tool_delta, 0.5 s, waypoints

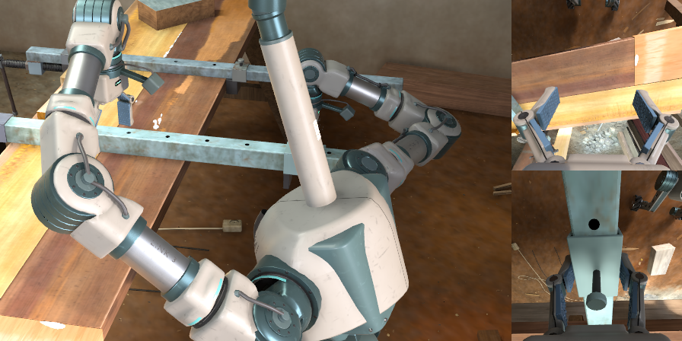R 121 986 1688, -1 100 1, -19 0 -98, 55. L -244 718 1279, 0 100 0, -40 0 -92, 96. Base. Camera 1825, 0 52 85, 100 -1 0

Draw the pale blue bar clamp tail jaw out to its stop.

R505501501499501500494 L501500500500500500500 B500500500
